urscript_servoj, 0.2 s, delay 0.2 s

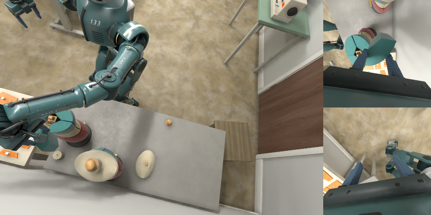R joints 116 85 -97 138 -74 101 -44, 282 -308 1047, 0 0 -100, -99 -15 0, 79. L joints 114 29 -91 42 97 -113 114, 577 313 1197, -1 0 -100, 99 16 -1, 48. Torso joints 397. Base. Camera 432 630 1835, -35 -13 -93, -67 72 15
servoj([2.0279, 1.4780, -1.6882, 2.4021, -1.2903, 1.7628, -0.7732]) # right
rq_move(71) # right
servoj([1.9920, 0.5068, -1.5867, 0.7346, 1.6884, -1.9749, 1.9813]) # left
rq_move(144) # left
set_torso([0.397])
set_base([0.000, 0.000, 0.0000])

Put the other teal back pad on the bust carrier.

servoj([2.0282, 1.4778, -1.6877, 2.4022, -1.2889, 1.7629, -0.7725]) # right
servoj([1.9428, 0.3094, -1.5450, 0.6349, 1.6817, -1.9396, 2.3809]) # left
rq_move(168) # left
